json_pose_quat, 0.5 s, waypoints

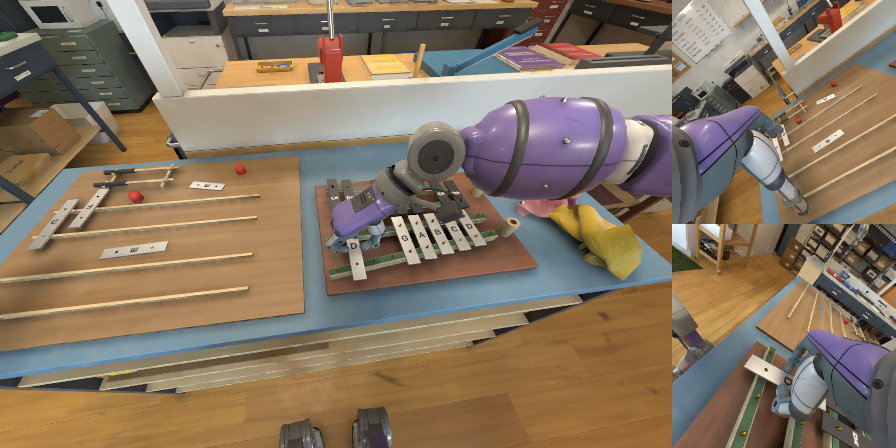R 391 -76 39, -3 -1 -100, 0 100 -1, 11, tips 17 29 107, 18 63 108, 6 46 63, -10 43 56. L 353 444 262, 0 0 -100, -100 0 0, 96, tips 15 12 123, 21 -106 124, 4 -106 125, -13 -107 122. Base. Head -8 52. Camera 171 -11 412, 61 -9 -79, -14 -99 0
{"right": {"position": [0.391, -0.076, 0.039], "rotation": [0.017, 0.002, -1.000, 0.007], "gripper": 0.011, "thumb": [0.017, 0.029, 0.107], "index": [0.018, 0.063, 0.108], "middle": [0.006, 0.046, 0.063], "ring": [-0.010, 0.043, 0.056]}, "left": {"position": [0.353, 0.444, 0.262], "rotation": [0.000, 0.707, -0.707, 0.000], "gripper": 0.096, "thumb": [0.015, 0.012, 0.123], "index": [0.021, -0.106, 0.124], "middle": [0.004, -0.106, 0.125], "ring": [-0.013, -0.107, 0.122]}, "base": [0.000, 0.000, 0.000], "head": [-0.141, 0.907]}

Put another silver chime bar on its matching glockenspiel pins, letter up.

{"right": {"position": [0.391, -0.076, 0.033], "rotation": [0.012, 0.002, -1.000, 0.003], "gripper": 0.000, "thumb": [0.017, 0.035, 0.104], "index": [0.019, 0.057, 0.105]}, "left": {"position": [0.352, 0.444, 0.262]}}
